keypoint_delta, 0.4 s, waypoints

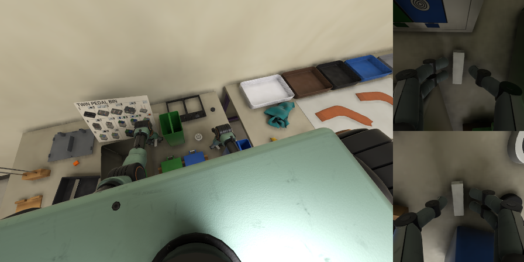R 142 863 287, 0 100 0, 84 0 54, 34, tips 0 -26 146, 12 25 147, -12 25 147. L -284 862 312, 0 100 0, 100 0 9, 31, tips 0 25 145, 12 -23 147, -12 -24 147. Base. Camera 884, 0 91 42, 100 0 0

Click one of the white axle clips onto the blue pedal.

R500503500t500500500i500500500m500500500 L500504500504500500495500500t500500500i500500500m500500500 B500500500
